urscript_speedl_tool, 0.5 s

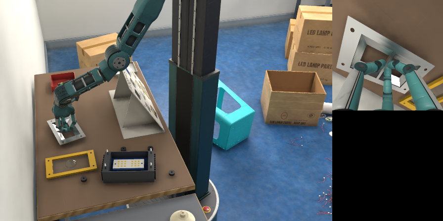R -451 1091 1370, 0 100 0, 49 0 -87, 1, tips 0 -13 151, 5 3 151, -6 3 150. Base. Camera 1117, 0 58 81, 100 0 0

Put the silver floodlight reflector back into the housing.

speedl(in_tool([0.000, 0.000, -0.015, 0.00, 0.00, 0.00]), a=5)
rq_move(214)
set_thumb([0.000, 0.000, 0.000])
set_index([0.000, 0.000, 0.000])
set_middle([0.000, 0.000, 0.000])
set_base([0.000, 0.000, 0.000])
